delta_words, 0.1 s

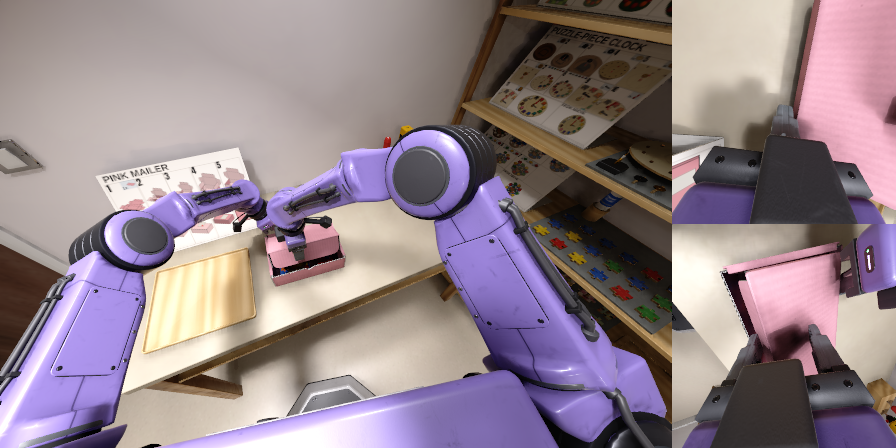R -119 563 388, -6 98 19, -30 -20 93, 68. L -192 632 497, 36 93 11, 30 0 -95, 0. Base. Camera 691, 0 77 64, 100 0 0

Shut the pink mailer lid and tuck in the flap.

R down 4 near 1 tipaway 2 close 1 L down 1 tipaway 0 open 1 B500500500
